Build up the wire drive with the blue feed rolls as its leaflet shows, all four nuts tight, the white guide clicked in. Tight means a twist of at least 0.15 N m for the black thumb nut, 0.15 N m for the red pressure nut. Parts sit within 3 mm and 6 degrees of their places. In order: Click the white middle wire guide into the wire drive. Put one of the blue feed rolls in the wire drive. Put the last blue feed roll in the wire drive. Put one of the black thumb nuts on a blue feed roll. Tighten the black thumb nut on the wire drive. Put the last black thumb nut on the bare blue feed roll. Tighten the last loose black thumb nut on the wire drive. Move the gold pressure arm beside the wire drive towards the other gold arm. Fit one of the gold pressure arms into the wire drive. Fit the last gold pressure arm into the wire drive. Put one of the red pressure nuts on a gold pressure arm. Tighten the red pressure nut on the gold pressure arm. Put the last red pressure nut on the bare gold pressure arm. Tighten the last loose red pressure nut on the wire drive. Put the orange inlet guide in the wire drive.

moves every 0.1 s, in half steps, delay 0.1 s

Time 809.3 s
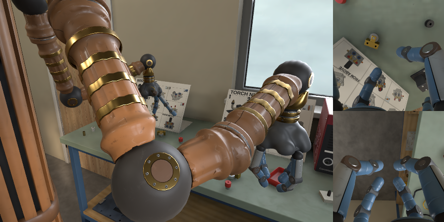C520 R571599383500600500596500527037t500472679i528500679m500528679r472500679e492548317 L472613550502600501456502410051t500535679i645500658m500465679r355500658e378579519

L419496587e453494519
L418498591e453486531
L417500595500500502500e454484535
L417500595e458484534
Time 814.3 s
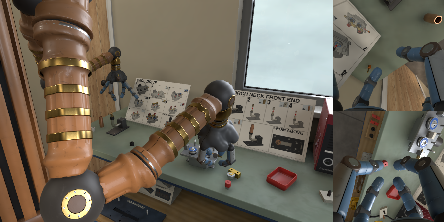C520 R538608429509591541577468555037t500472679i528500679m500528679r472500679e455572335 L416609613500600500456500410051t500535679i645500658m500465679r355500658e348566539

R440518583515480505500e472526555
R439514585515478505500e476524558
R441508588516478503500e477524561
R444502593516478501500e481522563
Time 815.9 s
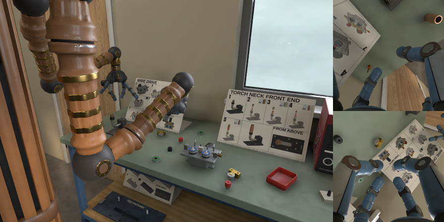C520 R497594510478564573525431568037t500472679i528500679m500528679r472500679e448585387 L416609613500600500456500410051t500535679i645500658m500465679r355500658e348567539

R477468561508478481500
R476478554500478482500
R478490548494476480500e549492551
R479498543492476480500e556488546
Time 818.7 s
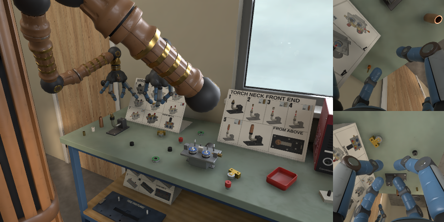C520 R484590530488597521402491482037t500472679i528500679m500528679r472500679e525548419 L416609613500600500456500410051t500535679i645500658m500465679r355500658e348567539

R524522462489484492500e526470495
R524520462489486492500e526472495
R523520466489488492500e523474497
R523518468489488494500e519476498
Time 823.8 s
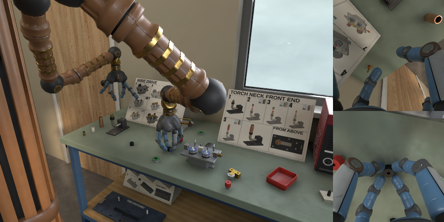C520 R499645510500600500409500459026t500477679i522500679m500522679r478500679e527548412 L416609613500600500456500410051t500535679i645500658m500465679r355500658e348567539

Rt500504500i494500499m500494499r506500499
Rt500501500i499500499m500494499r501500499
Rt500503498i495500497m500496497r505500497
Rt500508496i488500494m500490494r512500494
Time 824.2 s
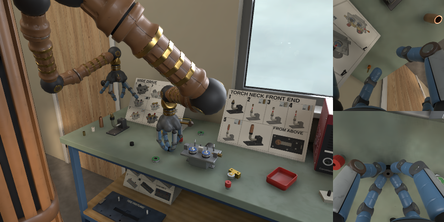C520 R499645510500600500409500459019t500479680i519500680m500518680r481500680e527548412 L416609613500600500456500410051t500535679i645500658m500465679r355500658e348567539

Rt500513493i482500490m500484490r518500490
Rt500513493i481500489m500483490r519500489
hold
R498496498r518499490
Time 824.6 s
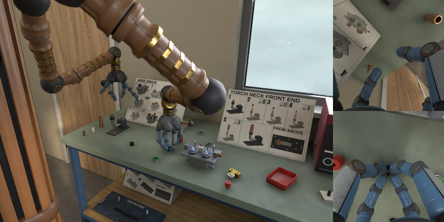C520 R499645510500600500409500459016t500481678i518500679m500517678r482501679e527548412 L416609613500600500456500410051t500535679i645500658m500465679r355500658e348567539

R500480498r518498490
R504462493
R515438477500498500500
R527420459500496500500
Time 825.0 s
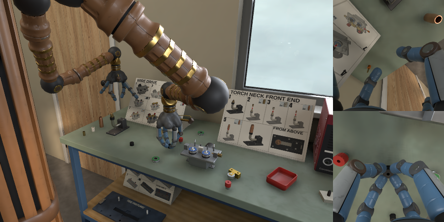C520 R500639509500600500409500459016t500481678i518500679m500516678r482500679e529547412 L416609613500600500456500410051t500535679i645500658m500465679r355500658e348567539

R540416443500494500500
R551420433498494502500
R563434423498492502500
R570452417498490502500
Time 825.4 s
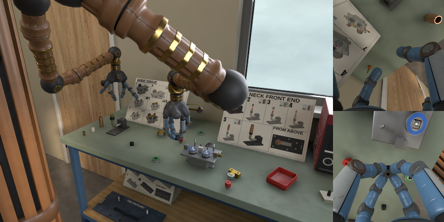C520 R510621496500600501411501455016t500481678i518500679m500516678r482500679e537539399 L416609613500600500456500410051t500535679i645500658m500465679r355500658e348567539

R572476421498490502500
R566496430498492500500
R542516454
R516526481500498500500
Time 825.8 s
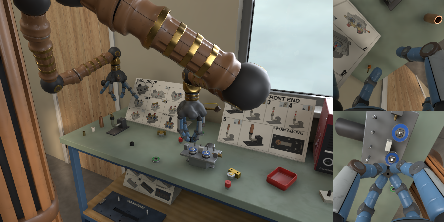C520 R525617481501600500414501449016t500481678i518500679m500516678r482500679e542532380 L416609613500600500456500410051t500535679i645500658m500465679r355500658e348567539

R503520495
hold
R498498498
hold
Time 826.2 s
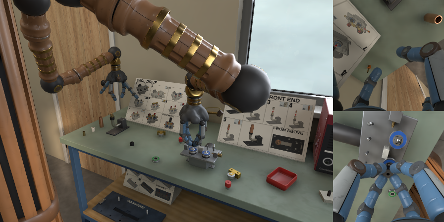C520 R526621480500600500414500449016t500481678i518500679m500516678r482500679e542533378 L416609613500600500456500410051t500535679i645500658m500465679r355500658e348567539

hold
R499504496i481501490m499484491r518497490
R497508493
R497510493500500502500
R497510495
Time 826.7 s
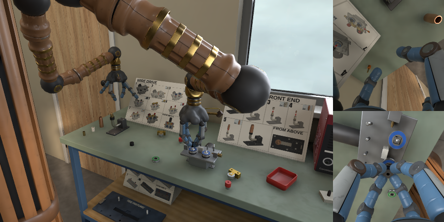C520 R525622479500600500414501449016t500481678i518500679m500516678r482500679e542533378 L416609613500600500456500410051t500535679i645500658m500465679r355500658e348567539

R497510495
R499510496
R499510496
R498506498
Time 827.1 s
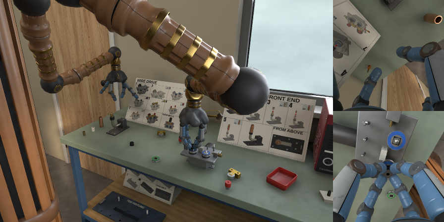C520 R525624479500600500414500449016t500481678i517500679m500516678r482500679e541534377 L416609613500600500456500410051t500535679i645500658m500465679r355500658e348567539

R498498498
hold
hold
hold
hold
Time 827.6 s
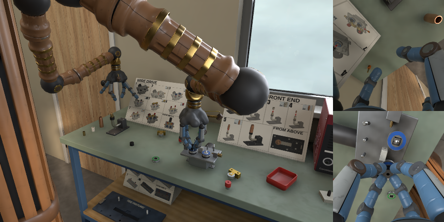C520 R525624479500600500414500449016t500481678i517500679m500516678r482500679e541534378 L416609613500600500456500410051t500535679i645500658m500465679r355500658e348567539

hold
R499500496500544500500
R499500496500586500500i483500490m500486492r517498490
R497500495500600500500
R497500495500602500500t500511494i484500491m500486493r517498491
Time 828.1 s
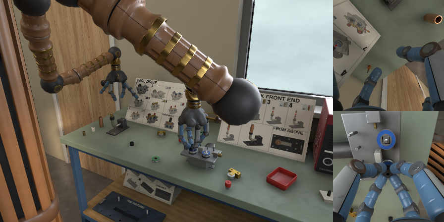C520 R525624479500600500401500488016t500481678i517500679m500516678r482500679e537540376 L416609613500600500456500410051t500535679i645500658m500465679r355500658e348567539

R497500495498604500500m500487493r517498491
R497500495498604500500
R499500496500602500500i485500492r517498491
R499502496500602500500
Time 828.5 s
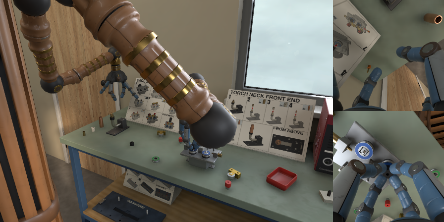C520 R525624480500600500416499554016t500481678i517500679m499516678r481500679e524554374 L416609613500600500456500410051t500535679i645500658m500465679r355500658e348567539

R497502495498602500500
R497502495498602500500
R497502495498602500500
R497502495498602500500
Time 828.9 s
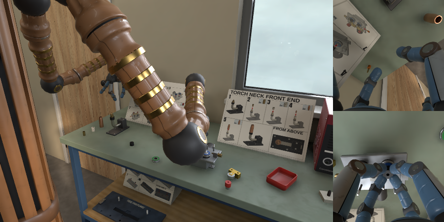C520 R525624480499600501488499599016t500481678i517500679m499517679r481500679e508567377 L416609613500600500456500410051t500535679i645500658m500465679r355500658e348567539

R497502493498602500500
R497500493498604500500t500509495i486499492
R497500495498604498500e431530535
R495500495498602498500e440522532
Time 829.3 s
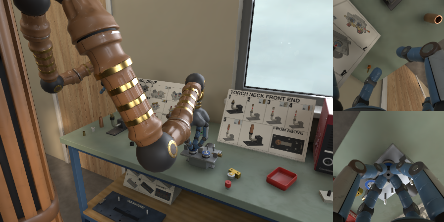C520 R526624480499600501554500584016t500482678i517501679m500518679r482501679e490577383 L416609613500600500456500410051t500535679i645500658m500465679r355500658e348567539

R495500495500602500500e446518532
R495500495500602500500e455514529
R495500495498602500500e466510526
R495500495498602500500e473506521
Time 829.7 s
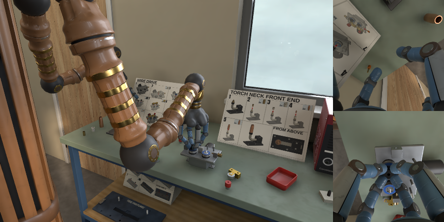C520 R526625479500600501598500521016t500482678i518500679m501518679r482501679e478581390 L416609613500600500456500410051t500535679i645500658m500465679r355500658e348567539

R495500495500600500500e480504516
R497500495500596500500t500508496i484500491m497485492
R496500497500588500500
R496500497500576500500t500507497i487500493m497488494r512498493
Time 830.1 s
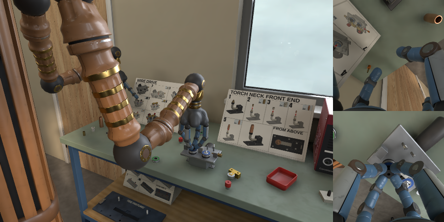C520 R526625479500600500581500441016t500482678i518500679m501517679r483501679e472582393 L416609613500600500456500410051t500535679i645500658m500465679r355500658e348567539

R497500495500556500500t500503499i495500498m499495498r505499498
R495500495500532500500t500500499i501500500m500501500r499500500
R495500495500482500500t500499499i501500500m500502500
R496498497500432500500t500499499i501500499r498500499e518498492
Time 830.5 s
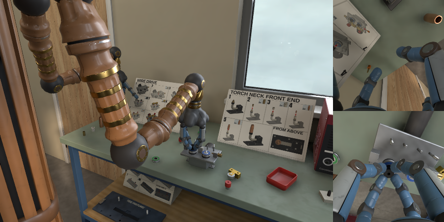C520 R526624479500600500558500418018t500481678i521500680m502519679r482501679e470583395 L416609613500600500456500410051t500535679i645500658m500465679r355500658e348567539

R498496498500406500500t500498500i501500500m499502500r497500500e527496487
R500496498500398500500t500497500i502499499m500503499r496500500e529494488
R500496498500396500500t500498500i502499499m501503499e533492487
R500498498500398500500r498500500e536490483
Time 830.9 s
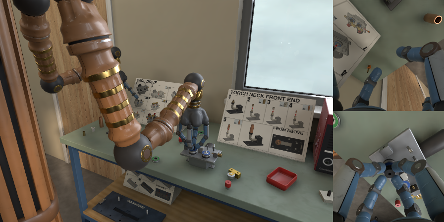C520 R526624479500600500597500476024t500478678i523500679m501522679r479501679e473582393 L416609613500600500456500410051t500535679i645500658m500465679r355500658e348567539

R500498498500398500500i502500500m500502500r498500500e541488480
R501498496500394502500t500499500i501500500r498500500e550486476
R499498496500394502500t500499501e559482471
R499498496500394500500t500499501m499500500e566476469
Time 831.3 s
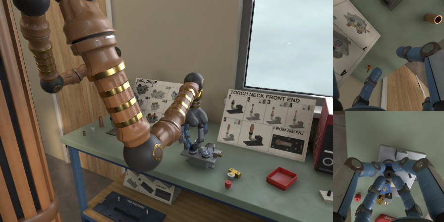C520 R526624480500600500589500545027t500478678i525500679m501524679r477501678e481580388 L416609613500600500456500410051t500535679i645500658m500465679r355500658e348567539

R501498496500394500500t500499501e574470466
R500498498500394502500r499499500e582462470
R500498498500392502500e585456473
R500496498502392502500e585450475
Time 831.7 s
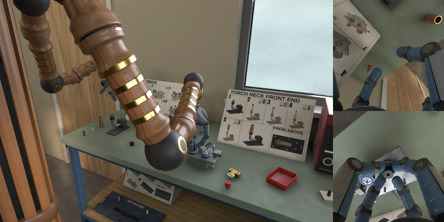C520 R525624480501600499518500598028t500476679i525500679m500524679r476500679e496574381 L416609613500600500456500410051t500535679i645500658m500465679r355500658e348567539

R500496498502394502500
R500496498502394502500
R500498498500394502500
R500498498500394502500
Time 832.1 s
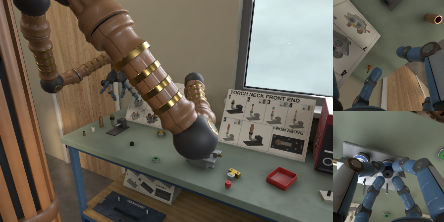C520 R525624479501600500440501580029t500476679i525500679m500524679r476500679e514562375 L416609613500600500456500410051t500535679i645500658m500465679r355500658e348567539

R500496500502394502500
R502496500502394502500
R500496500502392502500
R500496500502392502500
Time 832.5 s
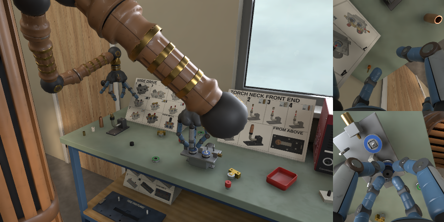C520 R525624479500600499402501520029t500476679i525500679m500524679r476500679e530548375 L416609613500600500456500410051t500535679i645500658m500465679r355500658e348567539

R500498500502394500500
R500498500502394500500
R498500498502410502500t500505500i495500500m500496500r504500500
R498500498500442502500
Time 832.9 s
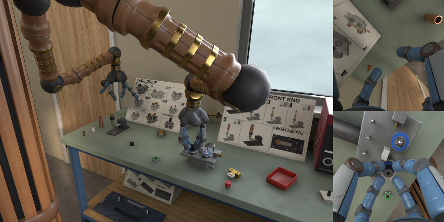C520 R525624479501600500419500441028t500476679i525500679m500524679r476500679e542533378 L416609613500600500456500410051t500535679i645500658m500465679r355500658e348567539

R498500498500470500500t500505500i495500500m500495500r505500500
Rt500500499i494500500m500495500r505500500
Rt500500499i494500499m500495500r505500500
Ri499500499m500495500r500501500
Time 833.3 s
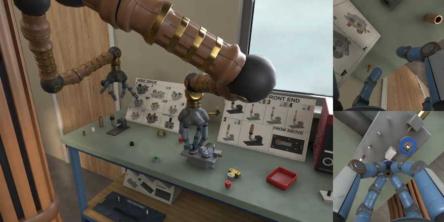C520 R525624479500600499440500420020t500479679i519500680m500519679r481500679e545528380 L416609613500600500456500410051t500535679i645500658m500465679r355500658e348567539

Rt500503499i495500497m500497498r503500498
R500500500502524500500t500507497i489500494m500493495r509500495
R500500500502564500500t500511495i484500492m500488492r514500492
R498498498500592500500t500511495i483500491m499486492r515499492
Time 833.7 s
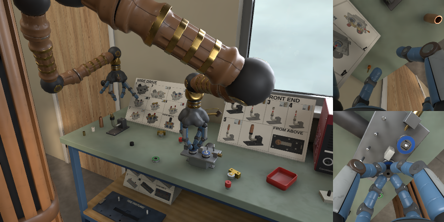C520 R525624479500600500429500430018t500480679i519500679m501518679r482501679e544529379 L416609613500600500456500410051t500535679i645500658m500465679r355500658e348567539

R498498498500600500500t500510495m499486492
R498498498500602500500
R498498498500602500500
R498498498498600500500i484501492r515498492
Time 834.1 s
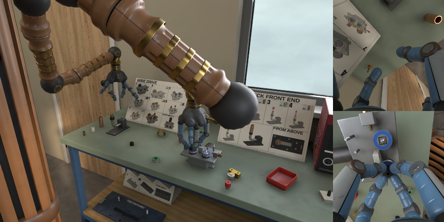C520 R525624479499600500401499489017t500481679i518500679m500517678r482501678e535542375 L416609613500600500456500410051t500535679i645500658m500465679r355500658e348567539

R498498498498600498500
R498498498500602498500
R498498498500602500500
R498498498498600500500
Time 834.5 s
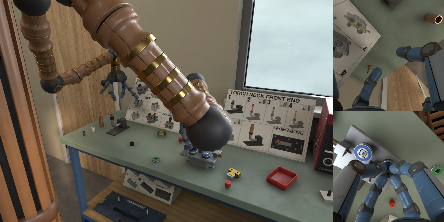C520 R525624480499600501428499569017t500481679i517500679m500517678r482501679e522556374 L416609613500600500456500410051t500535679i645500658m500465679r355500658e348567539

R498500498498600500500
R498500498500600498500
R499498496500600498500i485501492r515497492
R499498496498602500500
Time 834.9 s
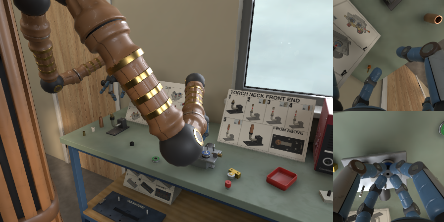C520 R526624480500600501496499600017t500481679i517500679m500517678r481501679e506568377 L416609613500600500456500410051t500535679i645500658m500465679r355500658e348567539

R497498495498602500500
R497498495498600498500
R497498495498600498500e440524532
R496498497500600498500e451518531
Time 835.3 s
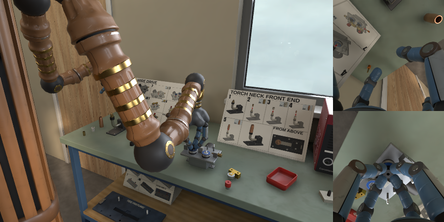C520 R526624480500600500567500574016t500481679i517500679m500517678r481501679e489577384 L416609613500600500456500410051t500535679i645500658m500465679r355500658e348567539

R496498497500600500500m498486493r516496492e455516529
R496498497500600500500e463512529
R496498497498600498500e471508523
R496498497498600498500e477504520
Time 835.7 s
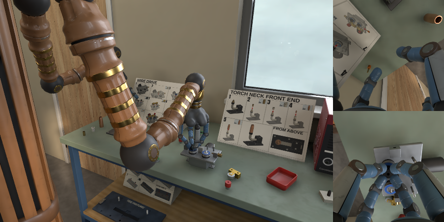C520 R526624480499600500599501515017t500482678i517501679m500518679r481500679e478581391 L416609613500600500456500410051t500535679i645500658m500465679r355500658e348567539

R496498497500602500500e482504517
R496498497500594500500e487502514
R496498499500580500500e492502511
R496498499500564500500t500504498i492500496m499492496r508498496e494500507
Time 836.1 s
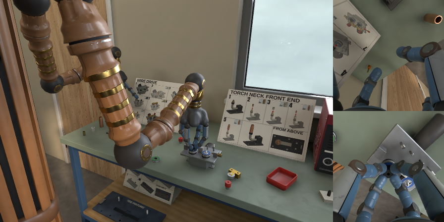C520 R526624479500600500578500437016t500482679i518501679m500518679r482500679e473582394 L416609613500600500456500410051t500535679i645500658m500465679r355500658e348567539

R496498499500544498500t500499500i499500500m500499500r500500501e499500504
R496498499500504498500i501500500m500501500r499500500
R496496499500448500500t500499500i501500500m500501500r498500500
R498496500500410500500t500498500i501500499m499502499r498499499
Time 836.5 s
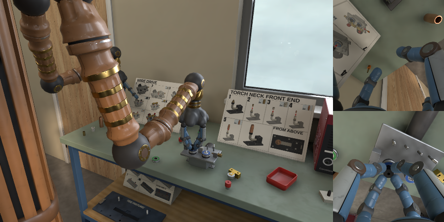C520 R526624479500600500566499425020t500480679i520501680m500520680r480501680e471582395 L416609613500600500456500410051t500535679i645500658m500465679r355500658e348567539

R498496498502398500500t500497500i502499499m500502499r497500500e527494487
R498496498502398502500t500497500i503500499m501503499r496500500
R501496496500398500500i503500500m501502499
R501498496500398500500i504500500e539490481
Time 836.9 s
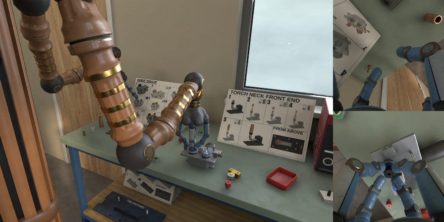C520 R526623480500600500600500493026t500477679i522501679m500523679r477500679e475582392 L416609613500600500456500410051t500535679i645500658m500465679r355500658e348567539

R501498496500396500500t500499500i502499500m500501500e550486476
R501498496500394500500e559482473
R501498496500392502500e565476471
R501498496500392502500e574470468
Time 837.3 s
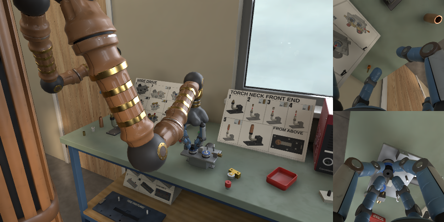C520 R526623480501600500580499559028t500476679i524500679m500524678r476500679e484579387 L416609613500600500456500410051t500535679i645500658m500465679r355500658e348567539

R500498498500394502500e580464470
R500498498500394502500e582458470
R500498498502394502500e583452472
R500498498502394502500
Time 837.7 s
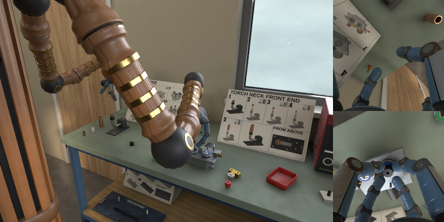C520 R526623480501600499500501600028t500476679i524500679m500524678r476500679e501572380 L416609613500600500456500410051t500535679i645500658m500465679r355500658e348567539

R500498498502392502500
R500498500502392502500
R500496498500394500500
R498496498500394500500
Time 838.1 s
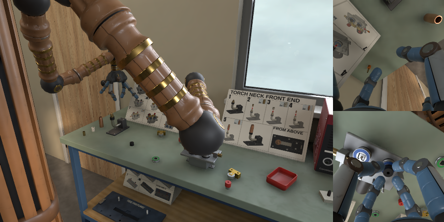C520 R525624480500600499426501567028t500476679i524500679m500524678r476500679e518559376 L416609613500600500456500410051t500535679i645500658m500465679r355500658e348567539

R498496498502394502500
R500496498502392502500
R500496500502392502500
R500498500500394502500
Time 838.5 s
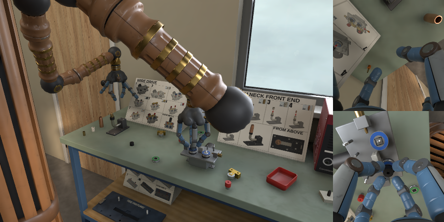C520 R525623479501600500400501491029t500476679i524500679m500524678r476500679e533545376 L416609613500600500456500410051t500535679i645500658m500465679r355500658e348567539

R500498500500394502500
R500498500502400502500t500503500i496500500m500498501r504500500
R500500498502428500500t500505500i494500500m500496501r506500500
R498502498502460500500t500505500m500495500
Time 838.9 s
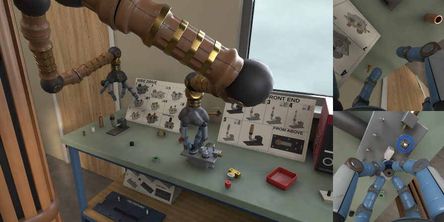C520 R525624479500600499430500429028t500477679i524500679m500524679r476500679e544530380 L416609613500600500456500410051t500535679i645500658m500465679r355500658e348567539

R499502496502484500500t500505500i494500499m500494499r507500499
Rt500505500i499500499m500494499r506500499
Rt500501500i497500499m500498499r503500499
Rt500504497i491500496m500493496r508500496
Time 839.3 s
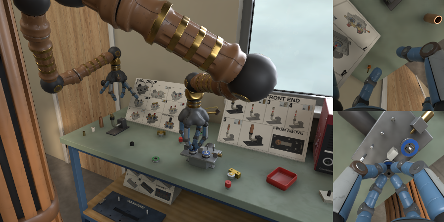C520 R525624479500600500444500417018t500482680i520500680m500519680r482500680e545527380 L416609613500600500456500410051t500535679i645500658m500465679r355500658e348567539

R500500498500510502500t500508494i485500492m500487492r513500492
R500500498500548500500t500507495i488500493m500489494r511500493
R500498498500584500500t500506497
R498498498500600500500t500506497i488500494r511499494
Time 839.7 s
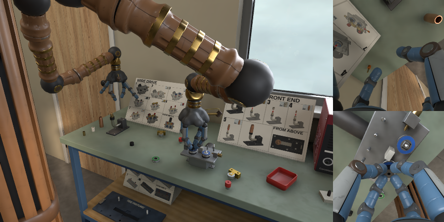C520 R526624479500600500425500433016t500483678i519500679m500519679r483501679e544530379 L416609613500600500456500410051t500535679i645500658m500465679r355500658e348567539

R498498498500602500500t500508496i486501493m500488493r513499493
R498498500500600500500t500509495i485501492m500487493r514499492
R498498500498600498500i484501492m500486493r515499492
R498498500498602498500
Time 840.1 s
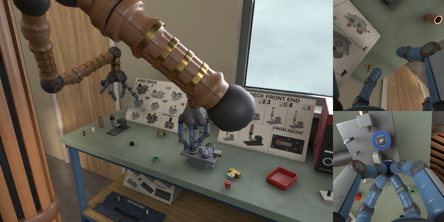C520 R525624480499600500400499495016t500482678i519499679m500518678r483500679e534544376 L416609613500600500456500410051t500535679i645500658m500465679r355500658e348567539

R496498499500602500500
R496498499500600500500m499487493
R498498500500600498500
R498498500500602498500
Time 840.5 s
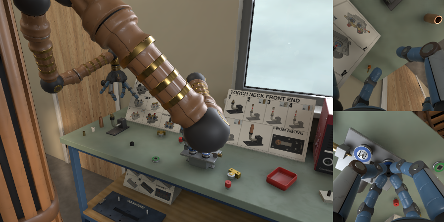C520 R526624480499600500433500574016t500482678i519499679m500517678r483500679e521557375 L416609613500600500456500410051t500535679i645500658m500465679r355500658e348567539

R496498499500602498500
R496498499500600500500
R496498501500600500500
R496498501498600498500
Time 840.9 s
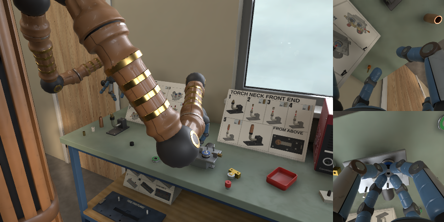C520 R526624480499600500505500600016t500482678i518499679m500517678r483499679e504570378 L416609613500600500456500410051t500535679i645500658m500465679r355500658e348567539

R496498499498600498500
R498498500500602498500e437528536
R498498502500602498500e446520534
R498498500500600498500e452516533
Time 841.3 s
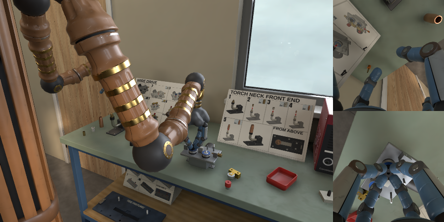C520 R526624480500600500574500567015t500482678i518499679m499517678r483499679e488578385 L416609613500600500456500410051t500535679i645500658m500465679r355500658e348567539

R498498500500600498500t500510495i486501492m501489494r516501491e459512528
R498498500500600498500e466510526
R498498500500600498500e473508521
R498498500500600498500e480506518
